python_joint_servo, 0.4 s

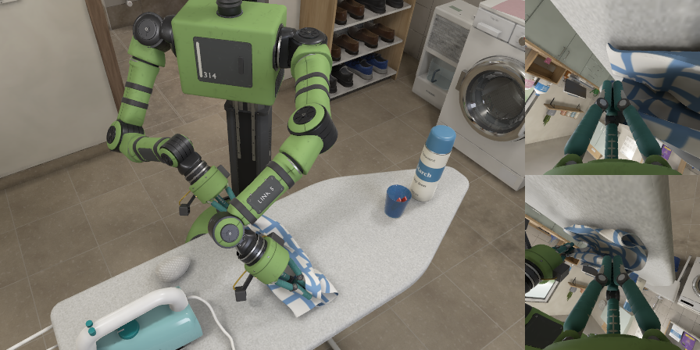R joints 37 13 -52 108 -132 66 103, 451 131 932, 25 74 -62, -52 -44 -73, 4. L joints 89 16 -117 55 65 -98 -167, 605 320 930, 5 77 -63, -46 -55 -70, 4. Torso joints 735. Camera 1092 338 1757, -69 -17 -71, -23 97 0
right.servo_j([0.646, 0.232, -0.901, 1.891, -2.309, 1.156, 1.806])
right.gripper.move(0.004)
left.servo_j([1.559, 0.284, -2.049, 0.966, 1.128, -1.705, -2.913])
left.gripper.move(0.004)
torso.move(0.735)

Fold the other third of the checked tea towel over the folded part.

right.servo_j([0.647, 0.247, -0.903, 1.903, -2.303, 1.168, 1.799])
right.gripper.move(0.000)
left.servo_j([1.562, 0.297, -2.050, 0.962, 1.122, -1.695, -2.926])
left.gripper.move(0.000)
